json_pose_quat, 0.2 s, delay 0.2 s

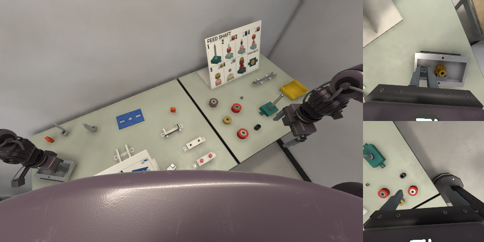R 360 -421 193, 0 0 -100, -100 0 0, 110. L 243 556 52, -11 2 -99, 14 99 0, 16. Base. Camera 119 0 725, 48 -1 -88, -1 -100 0
{"right": {"position": [0.360, -0.421, 0.193], "rotation": [0.000, 0.706, -0.708, -0.001], "gripper": 0.110}, "left": {"position": [0.243, 0.556, 0.052], "rotation": [0.054, -0.071, -0.996, -0.005], "gripper": 0.016}, "base": [0.000, 0.000, 0.000]}

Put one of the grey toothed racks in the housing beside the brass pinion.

{"right": {"position": [0.359, -0.421, 0.193], "rotation": [0.000, 0.706, -0.709, -0.001]}, "left": {"position": [0.243, 0.555, 0.052], "gripper": 0.033}}
